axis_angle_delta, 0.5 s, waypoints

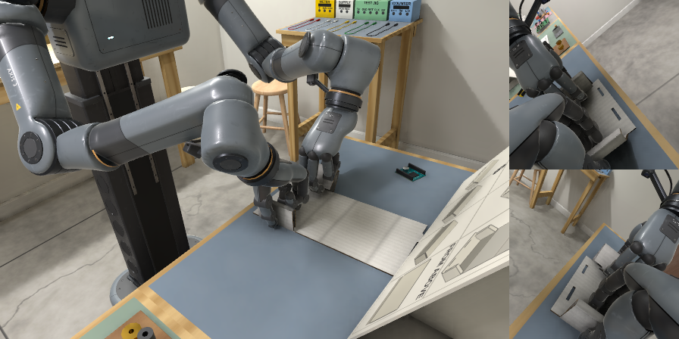R 552 -75 18, 0 1 -100, -2 100 1, 19, tips 16 27 124, 25 61 123, 6 64 124, -13 40 65. L 555 49 24, 0 11 -99, -3 99 11, 22, tips 18 -28 123, 25 -66 124, 6 -66 124, -13 -41 62. Base. Camera 884 -460 418, -60 61 -52, 74 66 -8

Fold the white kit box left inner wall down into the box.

right position: 0.0 -0.1 -0.6; rotation: -0.88 0.47 0.01 0.5; gripper: 1.9; thumb: 0.0 0.2 0.0; index: 0.0 0.3 0.1; middle: 0.0 0.1 0.0; ring: 0.0 0.0 -0.1
left position: 1.3 -0.4 -0.1; rotation: 1.00 0.05 0.01 11.2; gripper: 0.0; thumb: 0.0 -1.2 -0.3; index: 0.0 0.8 -0.2; middle: 0.0 0.7 -0.2; ring: 0.0 -0.2 -0.4
base: 0.0 0.0 0.0
